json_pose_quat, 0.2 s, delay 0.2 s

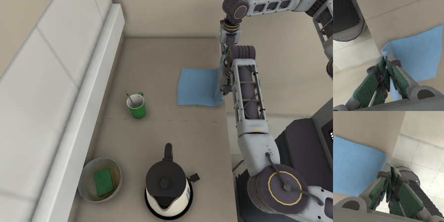R 411 -483 140, -4 1 -100, -100 1 4, 3. L 428 -300 116, 3 -20 -98, 100 -2 3, 6. Camera 603 253 810, 8 -53 -85, -100 -7 -5
{"right": {"position": [0.411, -0.483, 0.140], "rotation": [0.011, 0.704, -0.710, -0.015], "gripper": 0.003}, "left": {"position": [0.428, -0.300, 0.116], "rotation": [0.083, 0.712, 0.694, -0.062], "gripper": 0.006}}

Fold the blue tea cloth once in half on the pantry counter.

{"right": {"position": [0.466, -0.485, 0.148], "rotation": [0.026, 0.702, -0.712, -0.024], "gripper": 0.000}, "left": {"position": [0.471, -0.300, 0.122], "rotation": [0.106, 0.716, 0.686, -0.073], "gripper": 0.008}}
